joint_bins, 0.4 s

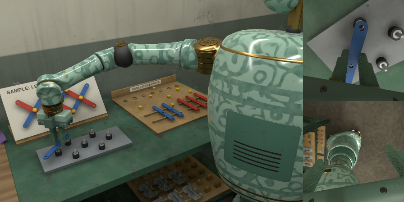R joints 137 51 -96 123 -97 120 -148, 344 -201 332, 0 0 -100, 0 -100 0, 110. L joints 110 100 91 64 -67 -92 -115, -273 654 61, 0 0 -100, 35 -94 0, 19. Torso joints 321. Base. Camera -804 -140 628, 74 53 -42, 57 -82 -3

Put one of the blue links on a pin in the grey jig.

128 128 128 128 128 128 128 255 130 129 128 127 126 130 128 34 128 128 128 128
